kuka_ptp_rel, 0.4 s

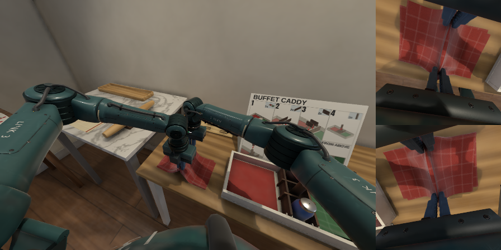R joints 81 -7 -87 53 -97 89 73, 508 80 63, -5 1 -100, 22 98 0, 7. L joints 95 34 -108 113 85 -73 67, 403 103 62, 5 -2 -100, -22 -98 0, 7. Torso joints 339. Base. Camera 114 17 500, 78 16 -61, 20 -98 0

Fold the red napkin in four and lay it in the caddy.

R: PTP_REL {A1 4.28, A2 0.04, A3 2.28, A4 -0.25, A5 2.34, A6 3.95, A7 -0.34}
R: GRIP(7.1)
L: PTP_REL {A1 4.76, A2 0.07, A3 3.11, A4 -0.31, A5 6.14, A6 -3.80, A7 -1.61}
L: GRIP(6.5)
SET_torso({t1 -0.8})
